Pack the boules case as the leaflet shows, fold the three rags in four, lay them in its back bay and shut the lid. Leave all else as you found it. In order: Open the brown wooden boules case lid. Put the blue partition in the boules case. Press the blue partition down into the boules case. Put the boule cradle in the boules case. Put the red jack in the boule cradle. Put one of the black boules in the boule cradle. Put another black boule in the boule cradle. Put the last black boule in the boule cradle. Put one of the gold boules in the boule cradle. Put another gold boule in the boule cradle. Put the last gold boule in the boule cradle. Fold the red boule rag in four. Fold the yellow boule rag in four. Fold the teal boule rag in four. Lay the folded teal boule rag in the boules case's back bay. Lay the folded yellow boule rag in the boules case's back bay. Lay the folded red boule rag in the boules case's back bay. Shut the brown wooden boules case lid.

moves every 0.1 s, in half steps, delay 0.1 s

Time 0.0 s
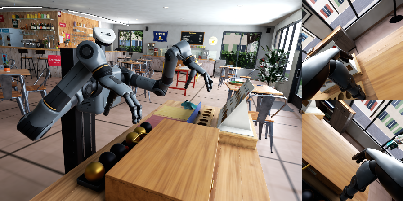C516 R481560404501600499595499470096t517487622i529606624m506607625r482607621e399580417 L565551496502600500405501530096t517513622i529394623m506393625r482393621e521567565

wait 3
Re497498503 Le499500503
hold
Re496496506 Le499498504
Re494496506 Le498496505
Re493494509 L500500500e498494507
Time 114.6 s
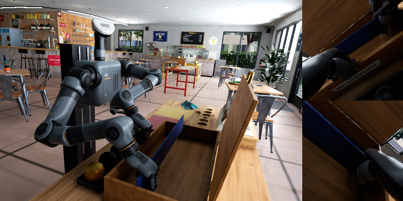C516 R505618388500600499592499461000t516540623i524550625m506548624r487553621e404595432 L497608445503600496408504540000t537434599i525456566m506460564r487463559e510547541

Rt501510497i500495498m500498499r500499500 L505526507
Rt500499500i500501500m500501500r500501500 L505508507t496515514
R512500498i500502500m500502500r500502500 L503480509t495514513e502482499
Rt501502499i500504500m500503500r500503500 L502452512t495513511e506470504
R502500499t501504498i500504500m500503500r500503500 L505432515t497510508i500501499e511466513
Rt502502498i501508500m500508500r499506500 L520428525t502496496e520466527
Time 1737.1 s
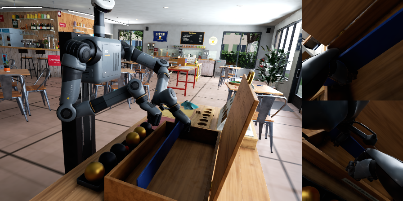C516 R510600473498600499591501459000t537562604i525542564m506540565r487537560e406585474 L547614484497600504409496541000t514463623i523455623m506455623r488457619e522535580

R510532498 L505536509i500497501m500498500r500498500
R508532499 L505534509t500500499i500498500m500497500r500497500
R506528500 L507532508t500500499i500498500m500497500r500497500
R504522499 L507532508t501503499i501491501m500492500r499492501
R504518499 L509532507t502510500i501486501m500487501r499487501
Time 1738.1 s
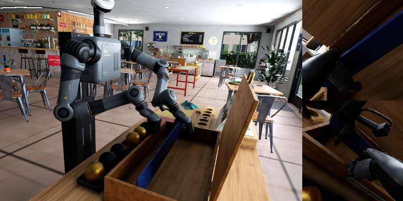C516 R510607473501600499591499459000t537565600i525543564m506540565r487537560e403584474 L549614484500600502408499540054t518494622i526424625m506424624r485424621e522535580

Lt500502500i500498500
Rt500502502 Lt499498500
Lt499496501
Rt500502503 Lt499495501
Rt500501503 Lt499494501
Rt500501503i500499500 Lt499494501
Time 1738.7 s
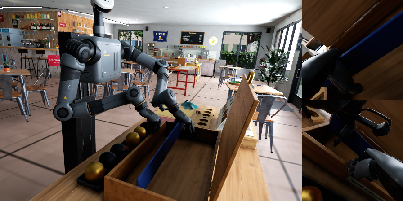C516 R510607473501600499591499459000t537565600i525543564m506540565r487537560e402584474 L549614484501600502408500540054t517493623i526423625m506422624r485422621e522536580

Rt500501504 Lt500494500
Lt500495500
Rt500500504 L514530503t500496500
Rt500500504 L516530503
L520530501
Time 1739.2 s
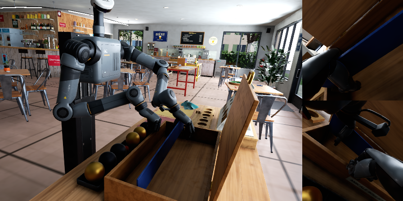C516 R510607473501600499591498459000t537565600i525544564m506540565r487537560e402584474 L549614484501600502408500540048t517487623i526423625m506422625r485422621e521536579

L522530501
Rt500499505
Ri500498501
L520530503
Rt500498505
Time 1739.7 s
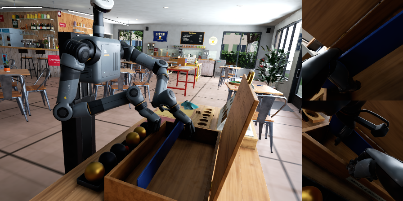C516 R510607473501600499591498459000t537566601i525544564m506540565r487537560e402584474 L550614483503600500409502541048t517487623i526423625m506422625r485422621e521536580

Ri500499500 L520530503
L524530502
Ri500498501 L528532501t501499501
Rt500497505 L532532499
R510530498 L532532499
Rt500496505 L532532501t501497500
hold
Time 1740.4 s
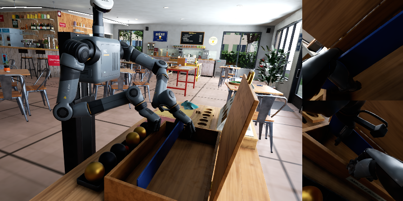C516 R510607473501600499591498459000t537566601i525545564m506540565r487537560e403584474 L550614483504600499409504542050t517489624i526423625m506422625r485422621e521537580

Rt500496505 Lt501496500
hold
Rt500495506
L533534499t500496500
Ri500499500 L537534497
L541536496
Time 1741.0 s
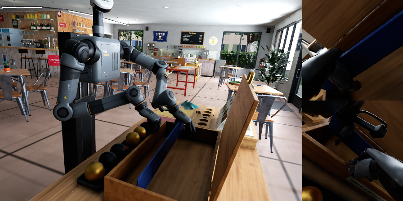C516 R510607473501600499591498459000t537566601i525544564m506540565r487537560e403584474 L550614482505600498409506542048t516487624i526423625m506422625r485422621e521537580

Rt500494507 L543536495
R516510492501500502500 L514514493501500502500t501498500i500499500m500499500r500499500
hold
hold
Rt499496503i500498500 Lt501498501
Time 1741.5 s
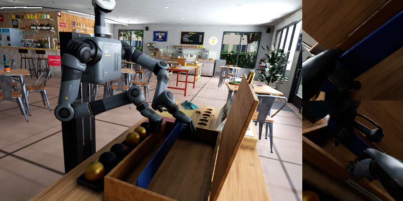C516 R512607473502600499591498458000t537563604i525544564m506540565r487537560e403584474 L551614482510599494411511544049t517487623i526422625m506422625r485422621e521538582

Rt500496503
Rt500496503 L514514497507496512500t501499501
Rt500497502 L512510498507494514500
R501514497t499498502 L510506498507492514500
Rt499498502 L508496499511492517500t501497500
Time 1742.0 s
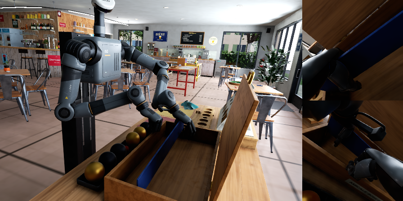C516 R512607473502600499591498458000t537563603i525543564m506540565r487537560e403584474 L550614482506600497410507543051t517489624i526422625m506422625r485422621e521537581

Rt499499502 L506486500512490521500
Rt499499501 L506474500512490521500
L506462500511490519500i500501500r500503500
Rt499500501 L506458504t500491499i500505500m500502500r501506500
R501512497t499500501 L498460507505498509500t500485498i499508499m500504499e509472507
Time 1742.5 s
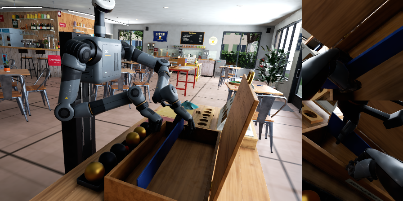C516 R512607473502600499591498459000t537563603i525543564m506540565r487537560e403584474 L549607483496600503408495538046t517485624i526423625m506422625r485424621e523532580

L493460509501500504500t500486498i499508499m500506499r500499500e509472514
Rt499501500 L493458509500502500500t500502500i500498500m500501500r500498500e508474516
Rt499502500 L495464508499502498500e506480517
L498474505i500496501m500499501
Rt499502500 L497482503500500500500
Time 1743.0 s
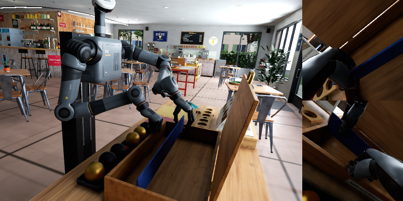C516 R512607473501600499591498459000t537563603i525543564m506540565r487537560e403584474 L547597485496600503408495539040t517481623i526425625m506425624r485425621e525526584

L499486503
Rt499502499 L501494502
Rt499503499
hold
Rt499503499
hold
Rt499503498
Rt499504498 L500500500
L497498499
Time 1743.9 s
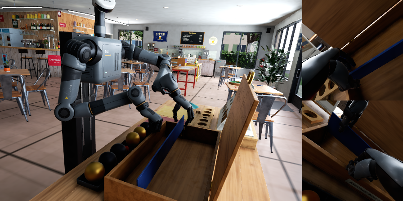C516 R512607473501600499591498459000t537564602i525543564m506540565r487537560e403584474 L547595486496600503408495539040t517482623i526425625m506425625r485425621e525525585

L497498499
Rt499504498
L502502499
hold
Rt499504497 Lt500498501i500503500m500502500r500502500
R501514497 L502502499499500498500t500495501i499506500m500505500r500505500
R501516497t499505497 L501502497t500495500m500505500
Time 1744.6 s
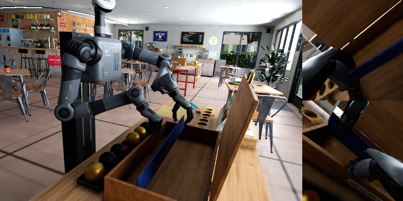C516 R512607473501600499591498459000t537564602i525543564m506540565r487537560e403584474 L546594486496600503408495539038t517481624i526427625m506426625r485426621e525525585

R500518500 L499500498499502496500t500494500i499506500m500505500r500505500
L501500497496504495500t500494500i499506500m500505500r500505500
R502520499 L501500497i499506500m500505500r500505500
R502522499 L501500497499502496500t500495500i499506500m500505500r500505500
R501524497 Lt500495500i499506500m500505500r500505500
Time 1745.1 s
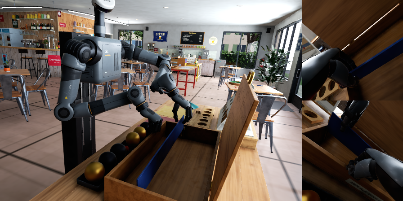C516 R512607473502600500591498459000t537565602i525543564m506540565r487537560e403584474 L546593486500600500408499540021t517473624i525436625m506435625r486434621e525526586

R501526497 L504502499499500498500t500494500i499507500m500505500r500505500
Rt498504498 Lt500495500i499507500m500506500r500505500
Lt500494500i500502500m500506500r500505500
L504504499t500494500i500501499m500506500r500505500
Lt500494500m500500499r500505500
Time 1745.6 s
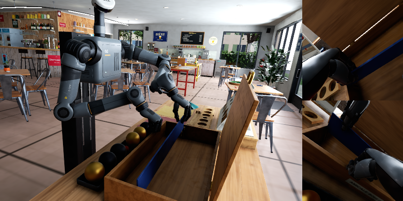C516 R512607473503600500591498459000t537565601i525543564m506540565r487537560e402584474 L546593486502600500409502541006t517464624i524442626m506442625r486442621e525526587

Lt500494499r500501500
L511508496t501489495i499510497m500506497r500503499
L521510493t503476489i499518493m500511496r500506498
Rt498504499 L508508497500500500500t505465481i498522490m500513495r501507497
L488506507t506462480i499518492m500509497
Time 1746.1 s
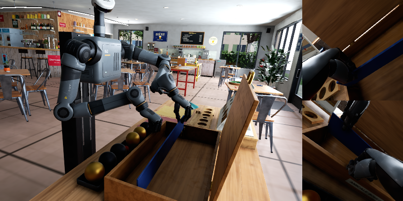C516 R512607473503600500591498459000t537565601i525544564m506540565r487537560e402584474 L546593485501600500409501541000t516463624i524447624m506446624r487446621e525526586

L499506503m500508496e501496504
L517506494t506466482i498521490m500511495
L508504497
L491504503t506465481r500504498
Rt498503499 L500504500
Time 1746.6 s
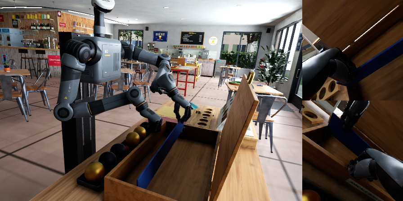C516 R512607473503600500591498459000t537565602i525544564m506540565r487537560e402584474 L546593485502600500409502541000t516461623i524445625m506445625r487445621e525526587

L514506493
L506504498
L489504506
L500506500
Rt498503498 L519506493e501494491
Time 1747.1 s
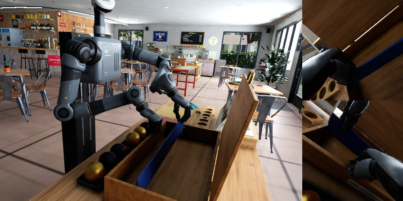C516 R512607473503600500591498459000t537564602i525544564m506540565r487537560e402584474 L546593486502600500409502541000t516460623i524444625m506444625r487444621e525526587

L509506497
L491506503
L500506500t507464481i498519491m500509496r500503499
L518506491
L511506494
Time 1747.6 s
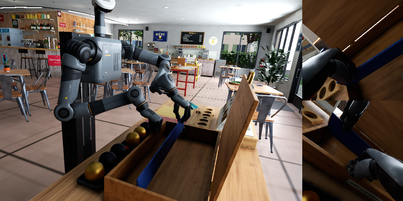C516 R512607473503600500591498459000t537565601i525543564m506540565r487537560e403584474 L546593485502600500409502541000t516461623i524445625m506445625r487444620e525526586

L493506505
L503508501
L521508493
L509508497e501496496
Rt499502500 L491506505e501496508
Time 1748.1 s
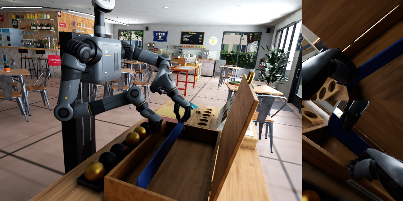C516 R512607473503600500591497459000t537566600i525544564m506540565r487537560e403584474 L546593485502600500409502541000t516462623i524447624m506446625r487445620e525526586

Rt499501500 L500506500e500498506
Rt499502500 L517506494e500500494
L508504497e501498496
Rt498501500 L491504503
L502506499
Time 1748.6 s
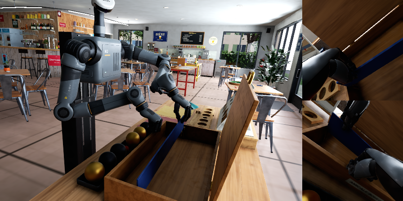C516 R512607473503600500591498459000t537565601i525544564m506540565r487537560e403584474 L546593486502600500409502541000t517461623i524445625m506445625r487445621e525525587

Rt498502500 L519506493i498521490m500511494r500505498
L510506498
L492506507
Rt498501501 L493504505
L501502502
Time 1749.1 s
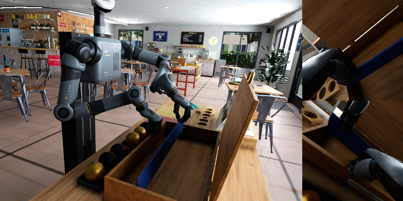C516 R512607473503600500591498459000t537564602i525543564m506540565r487537560e402584474 L546593486502600499409503541000t517460623i524444625m506444625r487444621e525526587

L504500499
hold
hold
L524506491
L534510488
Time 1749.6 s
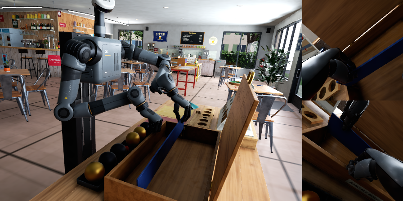C516 R512607473503600500591498459000t537565602i525543564m506540565r487537560e403584474 L546593485502600500409502541000t517461623i524445625m506444625r487444621e525526586

Rt498501500 L499510504e501498502
L469510520
L498510507t505465482i498521489m500511494r500504498
L529510492i498523489m500513494r500506498
L504508501t505467482i498522490m500512495r500504498
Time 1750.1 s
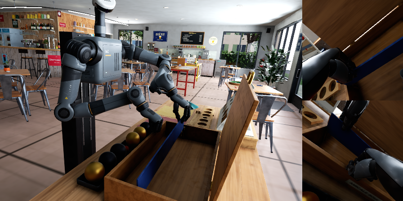C516 R512607473503600500591498459000t537564602i525543564m506540565r487537560e403584474 L546593485502600499409502541000t516461623i524445625m506445624r487444620e525526586

L475508513t506464481i499518491m500508496r500501500e500500513
Rt499499501 L502508499t505466482i498522489m500512494r500505498e501496502
L532508484i498524489m500513494r500506498e501496478
L507506495t506467482i498522490
Rt499500501 L476508511
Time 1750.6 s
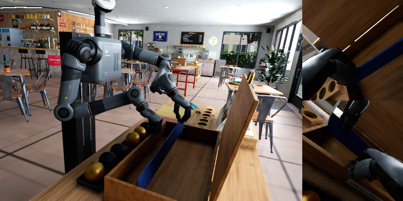C516 R512607473503600500591497459000t537566600i525543564m506540565r487537560e403585474 L547593485502600500409502541000t515463623i524447624m506447624r487446620e525525586

L501508497t506465482i498521489m500511494r500504499
Rt498501501 L530508483
Rt498502500 L502506495t506466482i498520490m500510495r500504499
L474504511t507463481i499518491m500509496r500503499e501496515
Rt499499501 L502506499t506465482i498520490m500510495r500505498
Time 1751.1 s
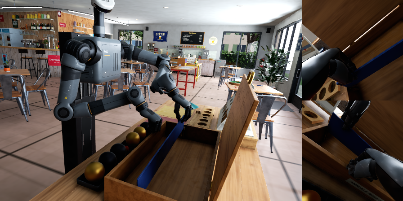C516 R512607473503600500591498459000t537565601i525543564m506540565r487537560e403584474 L546593485503600500409502541000t515461623i524445625m506444624r487444621e525526587

Rt499501500 L531510485t506467482r501506497
Rt499502500 L502508495i498520491m500510495r500505498
L471508508i499518490m500509495r500503499
L499510498t507465482i498521489m500511494r500504498e501498502
Rt498501501 L531508485i498523489m500513494e501494485
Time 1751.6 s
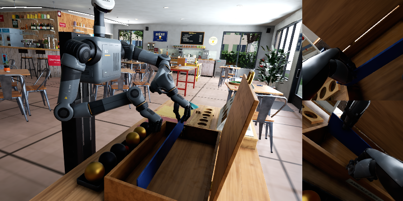C516 R512607473502600500591498459000t538563602i525543564m506540565r487537560e402584474 L545593485503600500409503540000t515459622i524443625m506443625r486442621e525525586

Rt498502500 L505506496t507466482i498520491m500510496r500504498e500500494
L474508510i499518491m500509496r500503499e499504515
L502510499i498520490m500511494e499502504
L531510487m500512494r500505498e499502485
L506510500i498520491m500510495e499504498
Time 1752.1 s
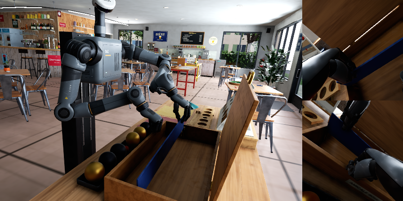C516 R512607473503600500591498459000t537565602i525543564m506540565r487537560e403584474 L546593485502600500409502541000t515462623i524446624m506445624r487445620e525525585

L479512512i499519491m500509496r500503499e500504517
Rt498499502 L510514498i498521490m500511495e499502504
L541516485e499502479
L513514500
L480514516i499517491m500507496
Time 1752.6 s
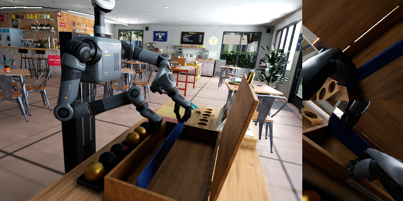C516 R511607473503600500591497459000t537566601i525543564m506540565r487537560e403584474 L547593485502600500409502541000t515466624i524450624m506449623r487448619e525525586

Rt497499502 L506514504i499518490m500508495r500502499
Rt497501501 L535514492
L508512504i498519491m500509496r500503499e501500496
L478514516e500502517
L503516503t506464482i498520490m500510495r500504499e499502504
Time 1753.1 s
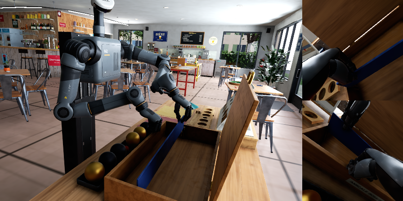C516 R512607473503600500591498459000t537565602i525543564m506540565r487537560e403584474 L546593485503600499409503541000t515462623i524446625m506445624r487445620e525525587

L532518488i498522489m500512494r500505498e498506484
L504518499t507465481i498520490m500510495e499506496
L471516515e500504517
L481512511t507465482i498520490m500510495r500504499
L501506502t506467482r500505498
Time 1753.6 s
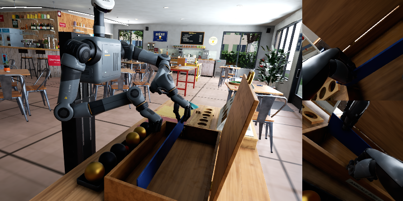C516 R512607473503600500591498459000t537563602i525543564m506540565r487537560e403584474 L545593486503600499409503541000t516458622i524443625m506442625r486442621e525525587

Rt497502500 L506504498
hold
hold
Li498521490m500511495
Rt497501500 L506506500
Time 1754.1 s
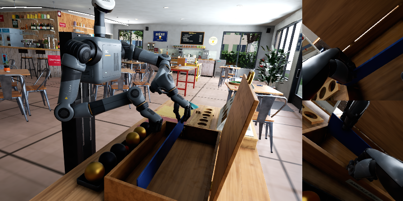C516 R512607473503600500591498459000t537564602i525543564m506540565r487537560e403584474 L546593486502600499409502541000t515460623i524444625m506443625r487443621e525525587

L524510491
L534514488
L498514501
Rt499499501 L465516515e499504515
Rt500499501 L498516501t507465482i498521490m500511494r500503499e499500504
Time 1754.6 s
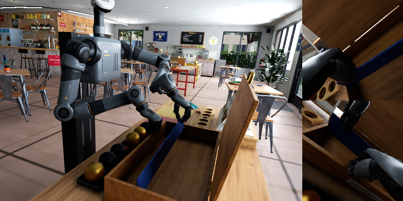C516 R512607473502600500591498459000t537564602i525543564m506540565r487537560e403584474 L545593486503600499409503540000t515459622i524443625m506442625r486442621e525526587

L531516485i498523489m500513494r500505498e500500481
Rt499502500 L504516499
L473516514
L503516501
Rt498501501 L536516487
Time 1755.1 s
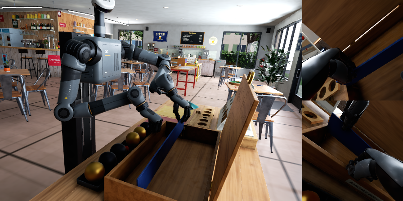C516 R512607473502600500591498459000t538563602i525543564m506540565r487537560e402584474 L546594485503600499409503541000t515460623i524444625m506444624r487443620e525526587

L504514499e500500494
L470514511
L502514499
L535512485
L506510500
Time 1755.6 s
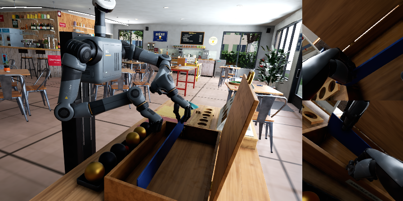C516 R512607473503600500591498459000t537565601i525543564m506540565r487537560e403584474 L547594485502600500409502541000t515463623i524447624m506446624r487445620e525526585

Rt498500502 L474512516e500500519
L505514502e501496504
Rt497501501 L538516488e500502481
L509516501t507466482i498520491m500510496r500503499e499506496
L476516515i499518491m500509496r500502500e499506520
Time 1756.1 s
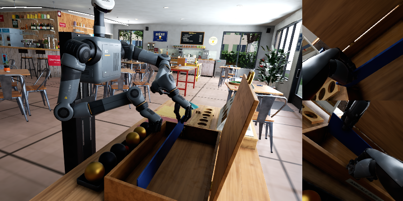C516 R511607473503600500591497459000t537566601i525544564m506540565r487537560e403584474 L546594485502600499409502541000t515463623i524447624m506446624r487445620e525526586

L505516502i498520490m500510494r500502499e499502504
L540514488e500500481
L509510501e499502498
L476510517i499518491m500508496e500504517
L507514502i498520490m500510495
